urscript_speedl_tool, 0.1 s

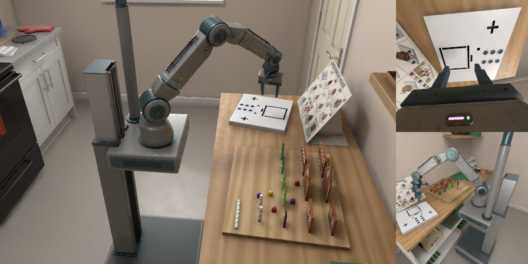R 345 821 1600, 8 97 24, -94 0 33, 59. Base. Camera 984, -1 55 84, 100 1 0

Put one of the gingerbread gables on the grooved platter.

speedl(in_tool([0.126, -0.062, -0.036, -0.02, 0.04, -0.01]), a=5)
rq_move(162)
set_base([0.000, 0.000, 0.00])
